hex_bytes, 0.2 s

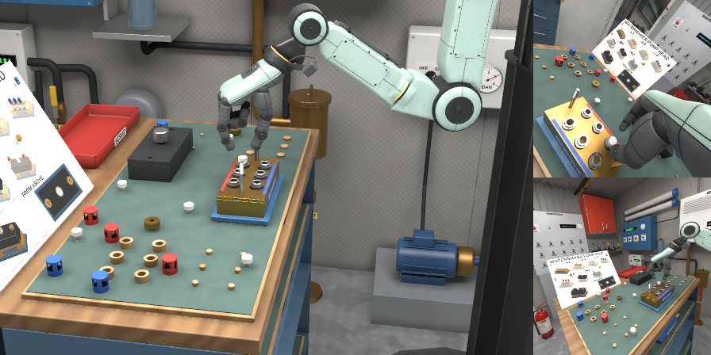R -43 604 1443, -2 100 0, -99 -2 -15, 17, tips 19 31 149, 20 82 150, 8 52 84, -13 48 76. Base. Camera 720, 0 43 90, 100 -1 0

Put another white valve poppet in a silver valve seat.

72A8106967F5803759D9A8008008008008008008047FE8178007FD80E800800800
